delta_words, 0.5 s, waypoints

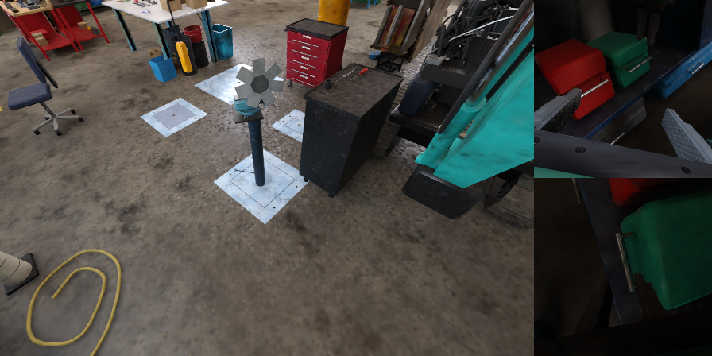R -102 1513 -1960, -15 96 -22, -67 -26 -69, 32. L 233 1472 -1988, -90 40 -18, -1 40 91, 110. Base. Camera 1703, -3 76 65, 100 4 0

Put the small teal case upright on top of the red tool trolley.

R right 2 down 3 near 11 tipaway 2 tipleft 2 L right 0 tipaway 0
